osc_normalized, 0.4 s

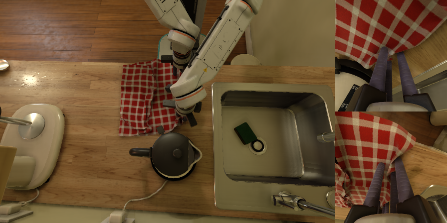R 578 -38 923, 0 -1 -100, -89 46 -1, 30. L 770 -19 923, 0 -1 -100, -82 58 -1, 28. Camera 963 -44 1601, -29 -6 -96, -5 100 -5

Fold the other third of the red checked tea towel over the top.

[0.002, -0.068, 0.002, 0.016, -0.003, 0.001, 0.75, -0.004, -0.072, 0.001, 0.016, 0.000, -0.001, 0.79]
